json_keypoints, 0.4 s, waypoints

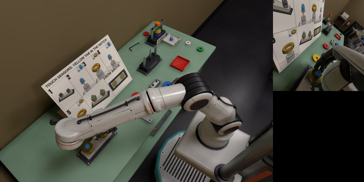R 496 345 919, 0 0 -100, 9 -100 0, 41, tips 21 34 177, 34 97 178, 9 95 178, -14 57 87, -30 56 78. Camera 134 556 1749, 35 -47 -81, -82 -57 -2
{"arm": {"points": [496.7, 344.9, 1038.8, 493.7, 375.1, 918.8, 498.9, 314.7, 918.8], "thumb": [21.5, 34.3, 176.6], "index": [34.1, 97.1, 178.0], "middle": [8.7, 95.4, 177.6], "ring": [-13.8, 57.2, 87.0], "little": [-29.6, 56.5, 78.0]}}

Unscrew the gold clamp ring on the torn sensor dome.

{"arm": {"points": [497.1, 344.5, 1039.0, 493.2, 367.1, 919.0, 499.9, 321.8, 919.0], "thumb": [22.6, 53.7, 172.0], "index": [32.8, 87.5, 176.1], "middle": [8.3, 87.2, 174.6], "ring": [-14.2, 58.5, 81.7], "little": [-29.9, 58.0, 73.5]}}
